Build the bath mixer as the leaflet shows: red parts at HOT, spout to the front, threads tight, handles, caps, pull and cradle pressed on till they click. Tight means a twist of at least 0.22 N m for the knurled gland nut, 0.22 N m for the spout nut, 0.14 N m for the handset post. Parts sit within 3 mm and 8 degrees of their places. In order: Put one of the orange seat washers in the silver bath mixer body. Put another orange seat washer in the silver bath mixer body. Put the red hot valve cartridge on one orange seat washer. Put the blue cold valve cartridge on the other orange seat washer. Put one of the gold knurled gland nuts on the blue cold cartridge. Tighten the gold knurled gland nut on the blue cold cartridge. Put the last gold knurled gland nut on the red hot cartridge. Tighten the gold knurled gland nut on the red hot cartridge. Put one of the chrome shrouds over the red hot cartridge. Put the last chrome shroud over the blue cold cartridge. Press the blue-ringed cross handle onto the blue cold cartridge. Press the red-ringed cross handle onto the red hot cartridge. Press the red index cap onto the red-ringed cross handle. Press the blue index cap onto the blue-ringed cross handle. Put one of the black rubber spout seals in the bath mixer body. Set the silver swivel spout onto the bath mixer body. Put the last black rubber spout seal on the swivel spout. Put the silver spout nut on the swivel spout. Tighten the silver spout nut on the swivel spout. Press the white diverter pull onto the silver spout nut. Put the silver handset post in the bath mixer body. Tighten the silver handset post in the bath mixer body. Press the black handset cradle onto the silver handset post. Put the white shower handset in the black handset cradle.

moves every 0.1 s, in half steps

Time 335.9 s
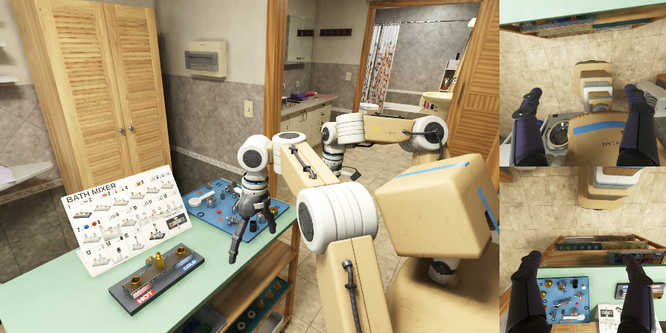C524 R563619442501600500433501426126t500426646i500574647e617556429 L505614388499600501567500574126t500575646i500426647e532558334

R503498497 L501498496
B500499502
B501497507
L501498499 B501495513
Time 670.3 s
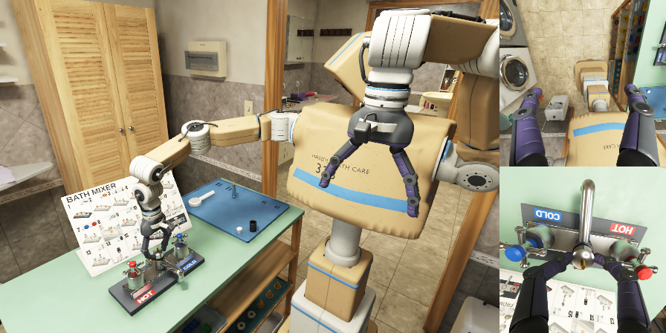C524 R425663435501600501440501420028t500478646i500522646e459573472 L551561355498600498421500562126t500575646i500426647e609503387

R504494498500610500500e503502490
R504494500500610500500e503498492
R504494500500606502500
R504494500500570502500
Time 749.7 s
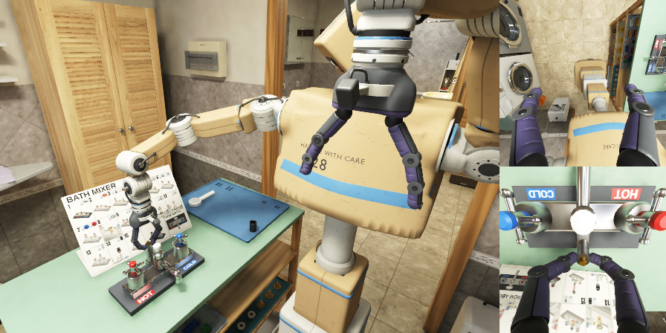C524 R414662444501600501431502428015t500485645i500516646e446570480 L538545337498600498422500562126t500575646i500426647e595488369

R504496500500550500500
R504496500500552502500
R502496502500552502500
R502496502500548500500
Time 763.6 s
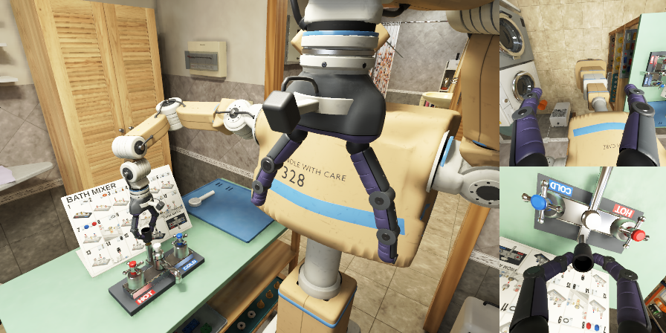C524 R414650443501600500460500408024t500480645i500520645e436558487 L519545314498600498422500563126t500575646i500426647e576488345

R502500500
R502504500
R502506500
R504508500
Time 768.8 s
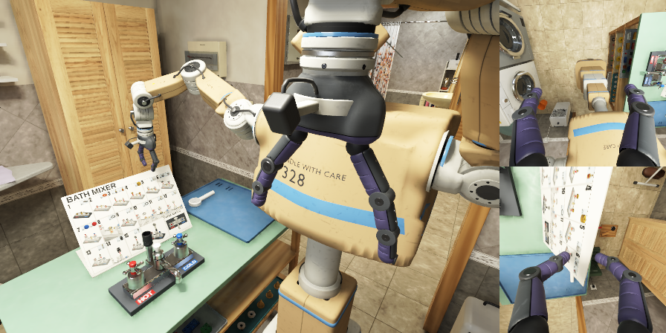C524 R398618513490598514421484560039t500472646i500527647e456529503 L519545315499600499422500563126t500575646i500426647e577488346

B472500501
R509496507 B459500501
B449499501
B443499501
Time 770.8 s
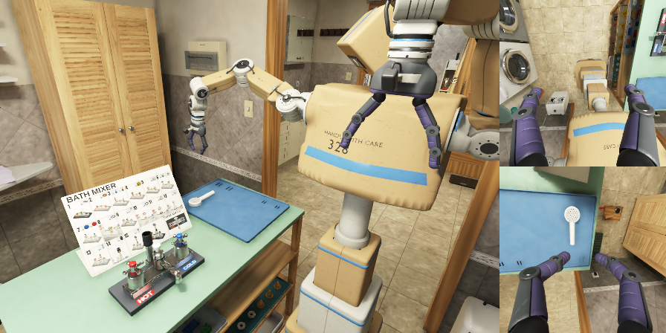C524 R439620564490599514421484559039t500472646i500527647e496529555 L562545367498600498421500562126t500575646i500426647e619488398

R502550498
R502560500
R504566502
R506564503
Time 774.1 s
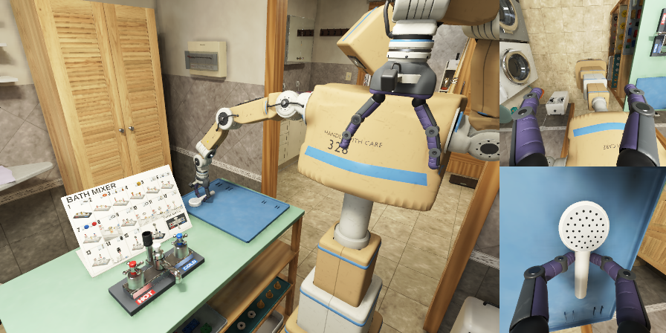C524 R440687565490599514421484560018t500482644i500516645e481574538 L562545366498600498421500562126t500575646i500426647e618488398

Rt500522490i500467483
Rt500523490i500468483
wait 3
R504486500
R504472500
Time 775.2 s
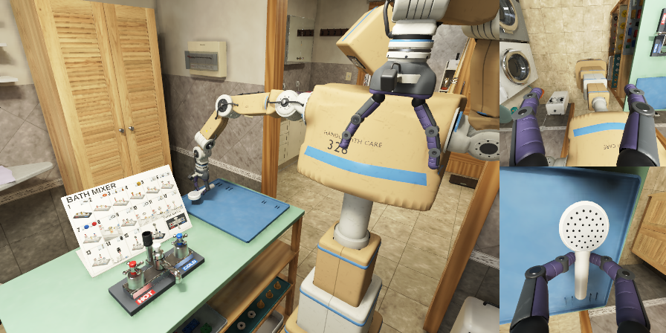C524 R439675565489598514421483559017t500482644i500516645e481561543 L562545366498600498421500562126t500575646i500426647e618488398

R502448502
R502466500
R502480500
hold
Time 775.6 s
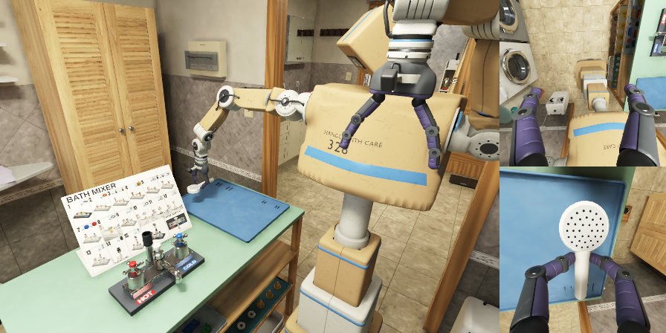C524 R439667565490598514421483560017t500482644i500516645e482554545 L562545366498600498421500562126t500575646i500426647e618488398

R504496500
hold
R504494500
R504486502
R502480502
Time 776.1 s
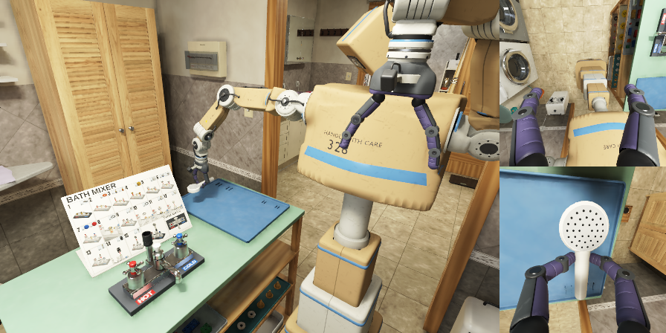C524 R439666565490598514421483560017t500482644i500516645e482553545 L562545366498600498421500562126t500575646i500426647e618488398

R502482502
hold
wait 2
R504496500
hold
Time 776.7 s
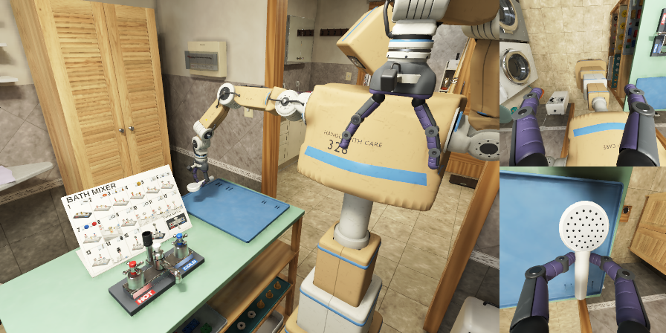C524 R439665565490598514421483560017t500482644i500516645e483552546 L562545366498600498421500562126t500575646i500426647e618488398

R507498493498496500500
R514506478498490500500
R523516455498482500500
R532522426498472498500
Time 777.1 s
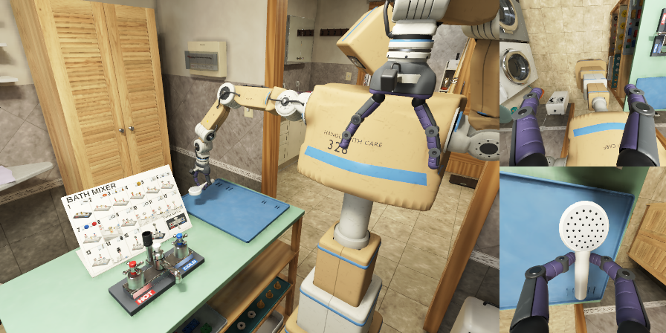C524 R442668558489599512416484552017t500482644i500516645e483552546 L562545367498600498421500562126t500575646i500426647e618488398

R542526394496458496500
R554524359495440493500
R561512332495420491500
R562492322495404491500
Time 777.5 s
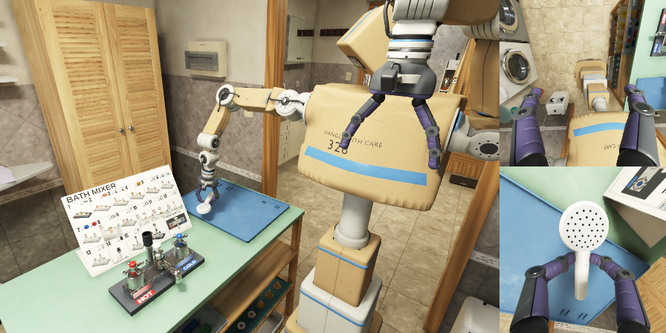C524 R453672526490599503401490505017t500482644i500516645e481554544 L562545366498600498421500562126t500575646i500426647e618488398

R555470333497396490500
R545454350499394490500
R534446377501398490500e478526466
R525442402503406492500e475516461
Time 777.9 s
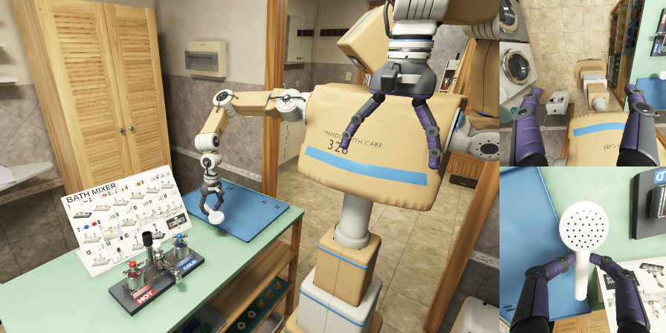C524 R462663496497600498425496434017t500482644i500516645e478559539 L562545366498600498421500562126t500575646i500426647e618488398

R515442422503416494500e473504455
R507448441503430494500e475494457
R503456459504446496500e482494466
R503468475504464498500e487496473
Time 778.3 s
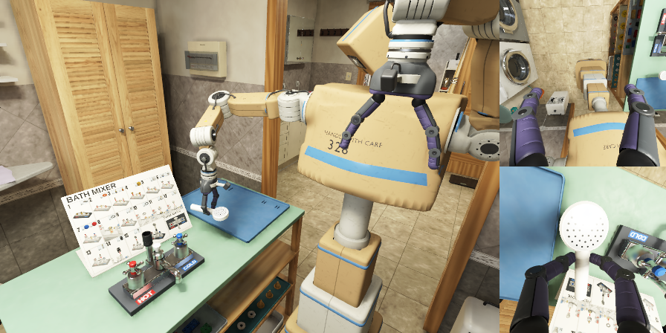C524 R463653484500600500464500407017t500482644i500516645e474558531 L562545366498600498421500562126t500575646i500426647e618488398

R503482490502482498500
hold
hold
hold
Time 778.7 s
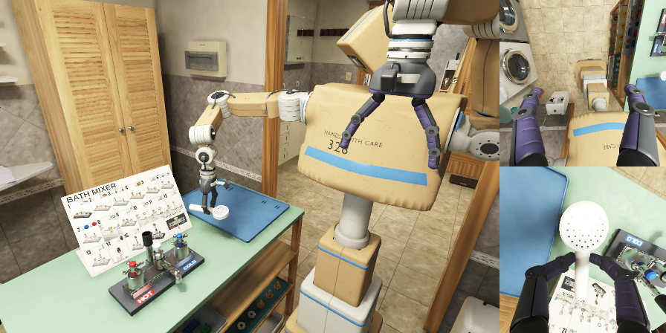C524 R463652484501600500469501405017t500482644i500516645e473558530 L562545367498600498421500562126t500575646i500426647e619487398

R502478500
R500460500500498502500
R494454501499482512500
R486454502499462522500
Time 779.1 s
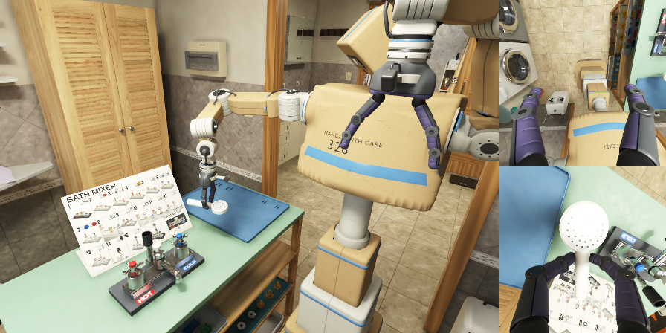C524 R461645484495600499477498403017t500482644i500516645e474556532 L562545366498600498421500562126t500575646i500426647e619487398

R476458505498444532500
R470460505499432540500
R468462506501428542500
R468464506505432544500
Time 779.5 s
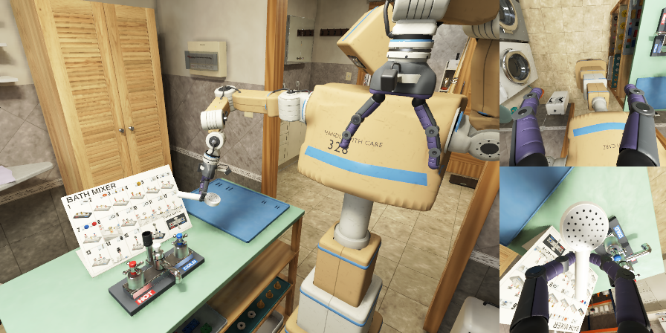C524 R454637484470595490527499404017t500482644i500516645e479554540 L562545367498600498421500562126t500575646i500426647e618487398

R464466506515436547500
R464468506524438550500
R464470502528440553500
R464470502530444553500
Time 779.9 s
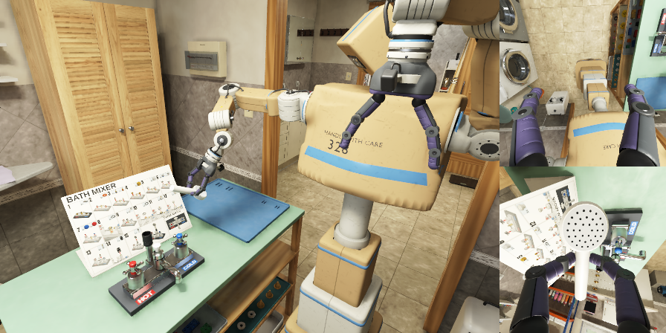C524 R445631485442580486561531427017t500483644i500516645e483552546 L562545366498600498421500562126t500575646i500426647e618488398

R462470504542452549500
R464472504550462549500
R468476500545472541500
R476480499536480532500
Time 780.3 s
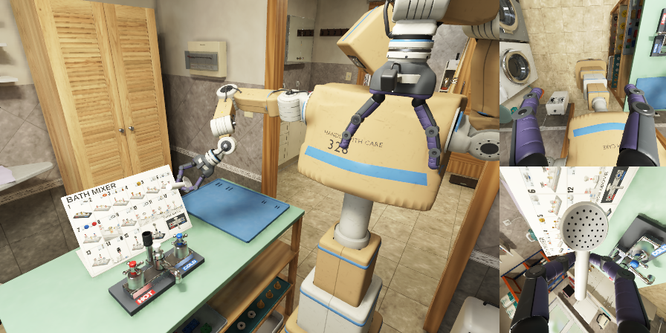C524 R436625485422562491560569461017t500483644i500516645e481553544 L562545366498600498421500562126t500575646i500426647e618488398

R482484500531482527500e498506498
R490486501522488520500e510502513
R498488504e507496511
Re500494500
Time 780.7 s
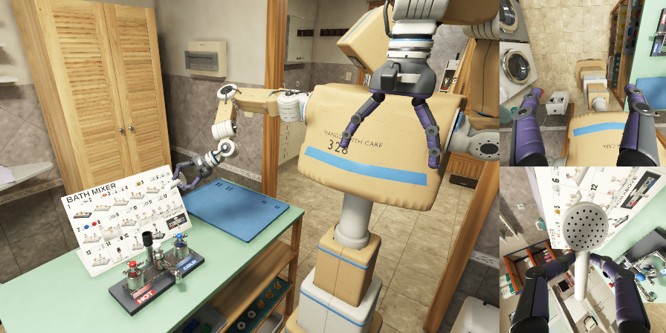C524 R433623486416555493554580475017t500483644i500516645e482554545 L562545367498600498421500562126t500575646i500426647e618488398

hold
hold
Re495494493
hold
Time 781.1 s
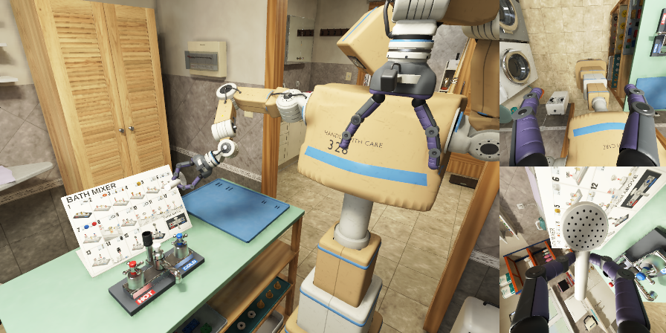C524 R433623486417555493555580475017t500483644i500516645e481553544 L562545366498600498421500562126t500575646i500426647e618488398

hold
Re495494493
hold
R504498500e493494491
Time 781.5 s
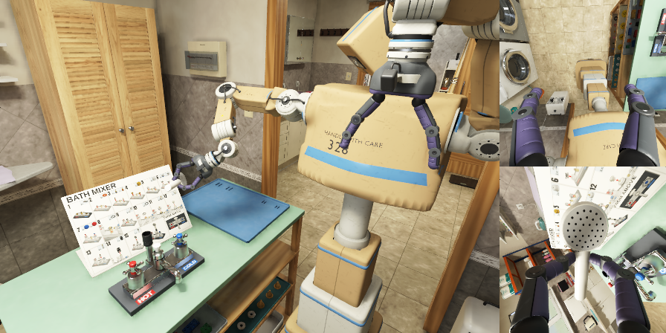C524 R433623486417555493554580474017t500483644i500516645e480552543 L562545366498600498421500562126t500575646i500426647e618488398

Re495494491
hold
Re495494495
hold
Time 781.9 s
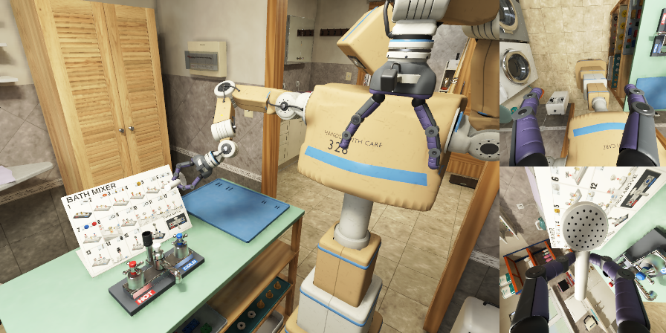C524 R433624486417555493555580474017t500483644i500516645e479550541 L562545366498600498421500562126t500575646i500426647e618488398

Re493494491
Re492492487
Re492490485
Re490486485
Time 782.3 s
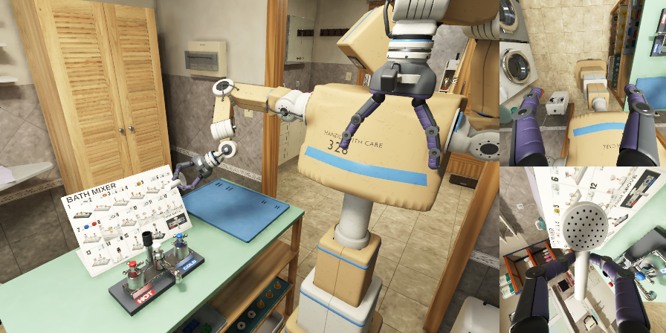C524 R433623486417555493554580474017t500483644i500516645e478548539 L562545366498600498421500562126t500575646i500426647e618488398

Re490484479
R504496500502500502500e490498483
R499494494506498503500e517574528
R494490499513498507500e552652562
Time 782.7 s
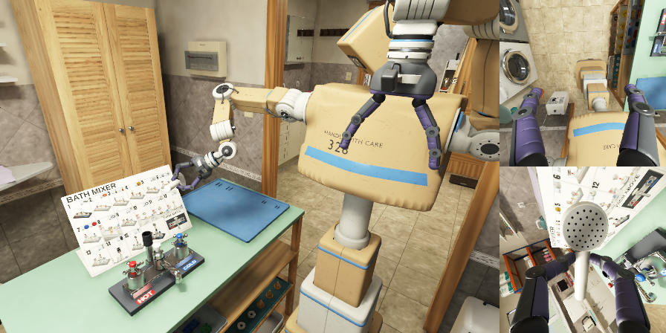C524 R433623485416554494554581477017t500483644i500516645e478552539 L562545366498600498421500562126t500575646i500426647e618488398

R493488507517500508500e560658547
R495488507519500508500e548620517
R494488499519498510500e526572495
R494488497519498510500e509540489
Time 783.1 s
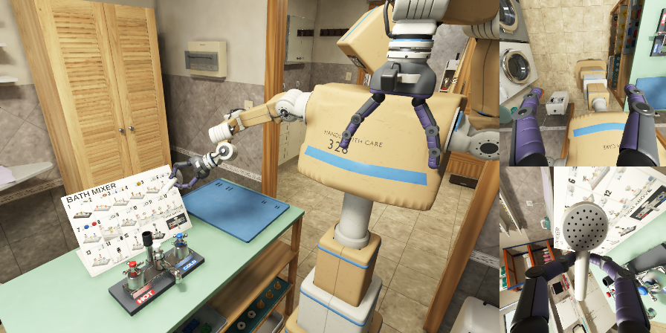C524 R430622486413549500549587490017t500483644i500516645e488578545 L562545367498600498421500562126t500575646i500426647e618488398

R494488499519498510500e499520488
R496488498517498508500e492506487
R494488501517498508500e490504487
R486484502528498513500
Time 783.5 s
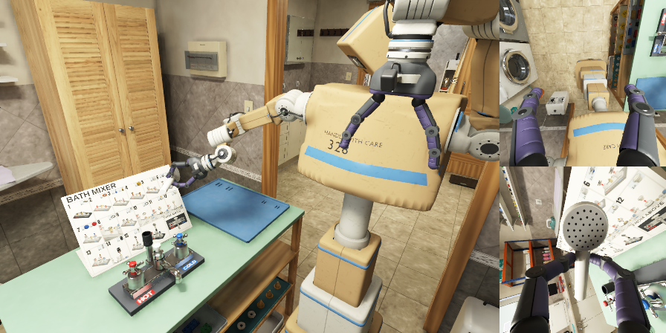C524 R427621486410544505544590503017t500483644i500516645e488582542 L562545367498600498421500562126t500575646i500426647e618488398

R474478501551498520500
R462468498571500520500e475524444
R457466497580510511500e486546431
R462470500581518501500e489548421
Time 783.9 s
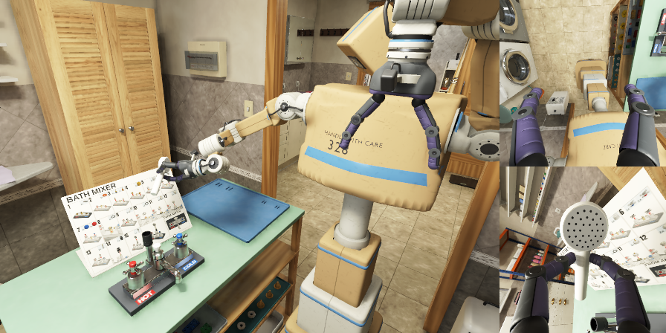C524 R418615487407526527537580547017t500483644i500516645e484588531 L562545366498600498421500562126t500575646i500426647e618488398

R462472500580520497500e476520418
R460470501579522491500e461482428
R460468501572528478500e455458439
R462468502565534468500t500523489i500469484e457446441
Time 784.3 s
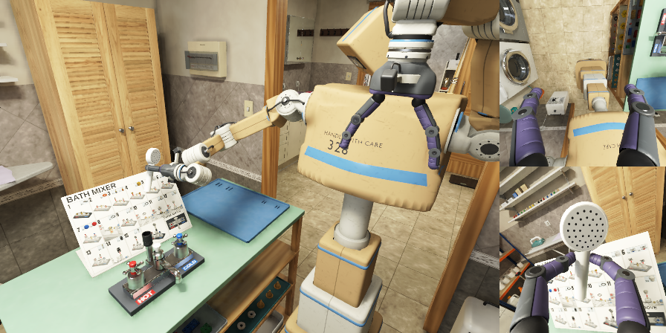C524 R409609487418513556556540573017t500483644i500516645e477587516 L562545366498600498421500562126t500575646i500426647e618488398

R464472502561534467500e462448432
R466474504553528470500e472460433
R476478501536520478500e485478443
R488484499521510488500e495492460
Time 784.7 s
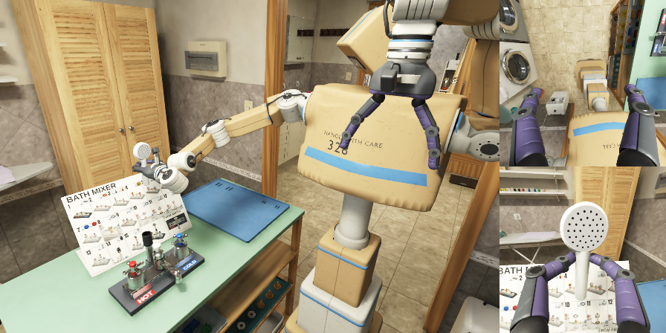C524 R403605488433506574574503567017t500483644i500516645e472579502 L562545366498600498421500562126t500575646i500426647e619488398

hold
R504496502502500500500
hold
hold
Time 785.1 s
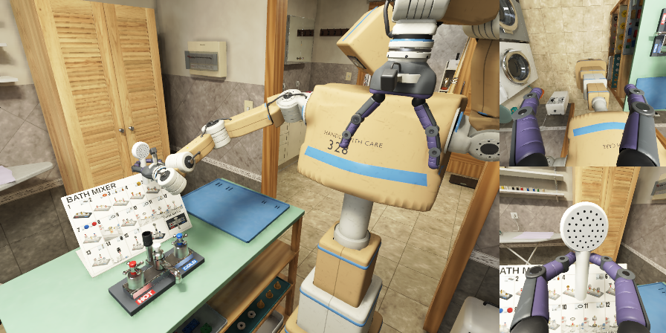C524 R403605488433504574575500567017t500483644i500516645e472579500 L562545367498600498421500562126t500575646i500426647e619488398

B501502500
B507510500
B515522500
B523533500
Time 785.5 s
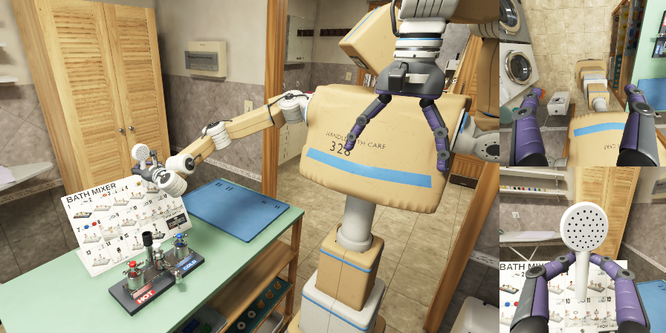C524 R405605482433505574574500567017t500483644i500516645e473579495 L563545360499600498421500562126t500575646i500426647e620488393

B529541500
R506494497500500500500 B534547500
B536549500
B534547500
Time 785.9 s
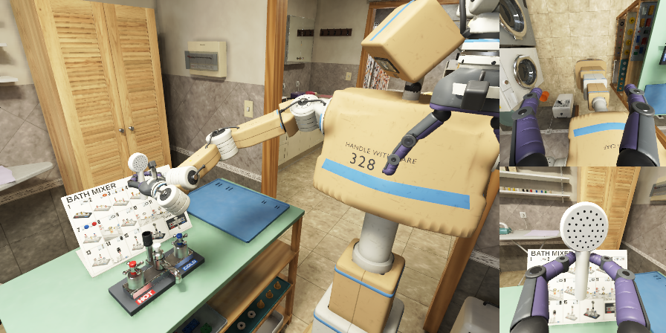C524 R412604457433504574574500567017t500483644i500516645e480579473 L571545335498600499421499562126t500575646i500426647e627488370

B531544500
B525536500
B517525501
B509513501
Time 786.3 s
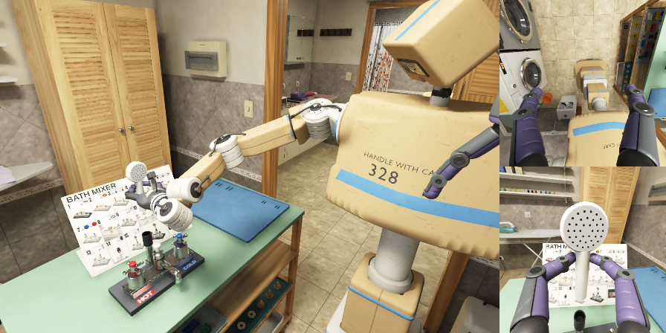C524 R417604441433504574574500567017t500483644i500516645e485579456 L576545319498600499421499562126t500575646i500426647e632487353

R501498508
hold
hold
hold
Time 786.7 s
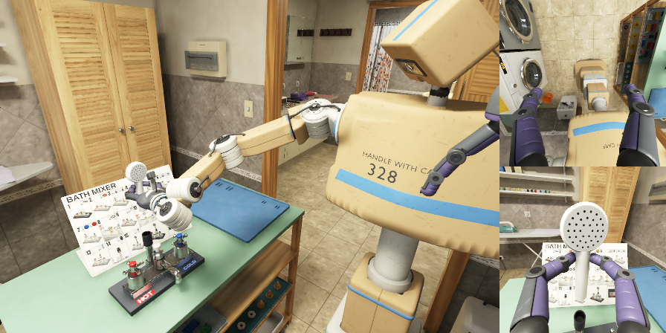C524 R416605442433505574574500567017t500483644i500516645e485579454 L575545321499600498421500562126t500575646i500426647e632487352

hold
hold
hold
hold
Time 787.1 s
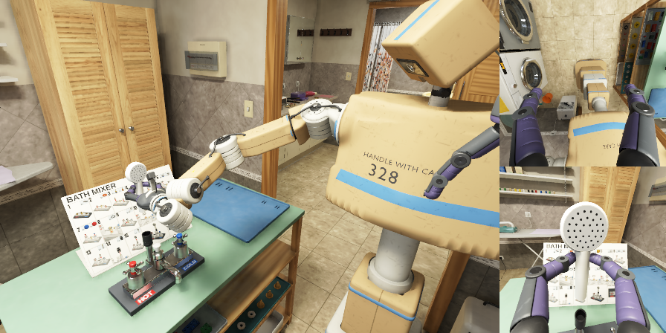C524 R416605441433505574574500567017t500483644i500516645e485579454 L575545320498600498421500562126t500575646i500426647e632488351

hold
R504508502
R504524500
R502540502
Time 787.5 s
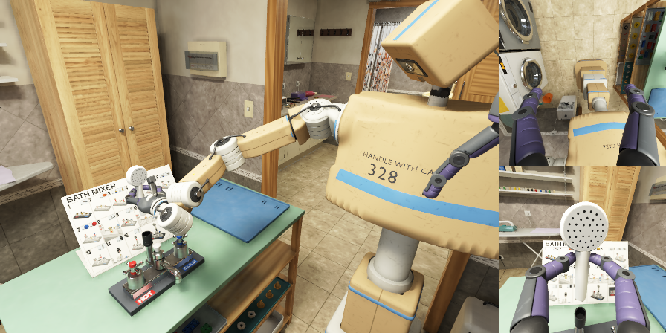C524 R416609441433505574574500567017t500483644i500516645e486580453 L575545320498600498421500562126t500575646i500426647e632488352

R502548504
R503554506
R503552506
R502542504
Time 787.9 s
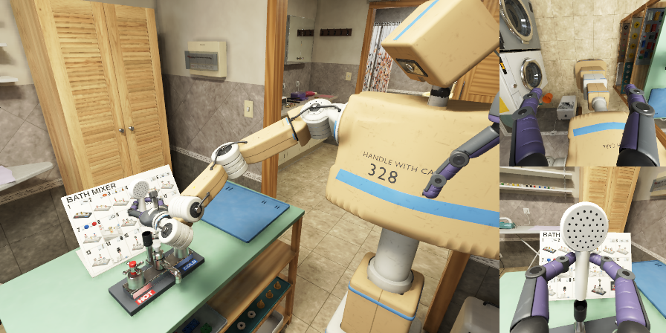C524 R416621442433504574574500567017t500483644i500516645e488584448 L575545320498600498421500562126t500575646i500426647e632488352

R504526502
R504516502
R504512502
hold
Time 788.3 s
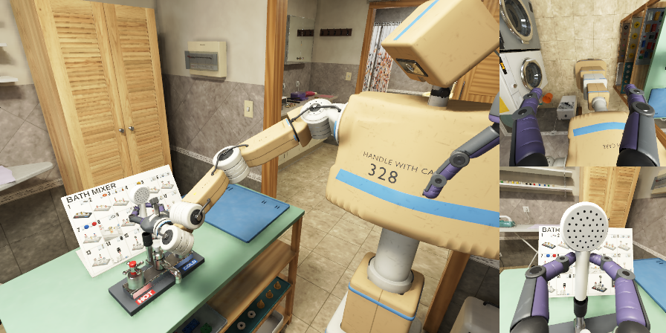C524 R415625443433505574574500567017t500483644i500516645e489586445 L575545320498600498421500562126t500575646i500426647e632488352

hold
hold
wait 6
R506496501502500502500
R506498501509500505500
